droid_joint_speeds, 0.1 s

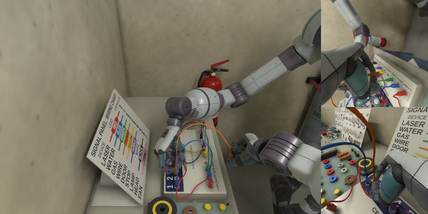R joints 54 12 -43 89 57 -65 21, 688 183 84, -31 47 -82, 82 57 2, 0, tips 23 43 133, 27 71 137, 9 56 78. L joints 80 80 -83 133 103 -32 -91, 499 191 165, 59 -25 -76, 39 92 0, 1, tips 23 -42 133, 27 -71 136, 8 -56 78. Torso joints 529. Base. Camera 703 747 761, 5 -83 -56, -100 -4 -3

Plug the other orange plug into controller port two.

[0.00, 0.00, 0.00, -0.02, 0.01, 0.00, -0.01, 1.00, 0.003, 0.023, -0.014, 0.006, -0.019, -0.014, 0.000, 0.000, 0.000, 0.00, -0.01, 0.00, -0.02, 0.01, -0.01, 0.00, 1.00, 0.000, 0.000, 0.000, 0.000, 0.000, 0.000, 0.000, 0.000, 0.000, 0.000, 0.000, 0.000, 0.00]
